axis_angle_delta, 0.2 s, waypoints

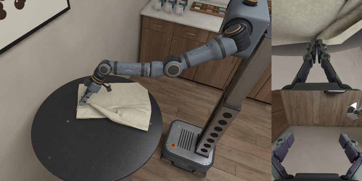R 403 -337 1417, 0 0 -100, 0 100 0, 106. L 693 565 1107, 38 49 -79, -64 75 15, 2. Camera 223 1088 1908, 22 -65 -73, -93 -38 5

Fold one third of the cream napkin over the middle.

right position: 0.0 0.1 0.0; rotation: -0.15 -0.99 -0.04 0.1; gripper: 10.6
left position: 0.4 -0.5 0.2; gripper: 2.4
